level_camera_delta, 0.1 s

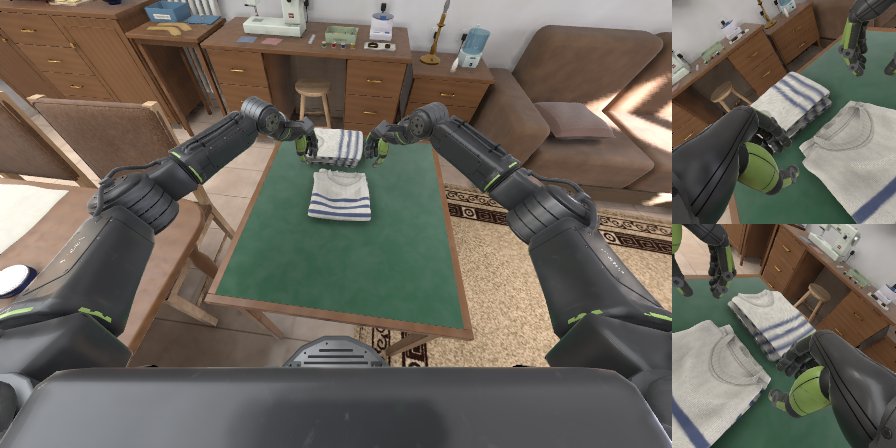R 120 459 564, -19 98 0, -37 -7 93, 26, tips 15 26 124, 21 67 125, 4 67 125, -13 68 122, -27 69 110. L -72 459 571, 19 98 0, -37 7 -93, 26, tips 15 -26 124, 21 -67 125, 4 -67 125, -13 -68 122, -28 -70 110. Base. Head 0 55. Camera 1312, 1 82 57, 100 -2 0

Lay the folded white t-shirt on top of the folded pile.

R508491482503500500499t500500500i500501500m500500500r500500500l500500500 L493491483504500500501i500500500m500500500r500500500l500500500 B500500500 E499500
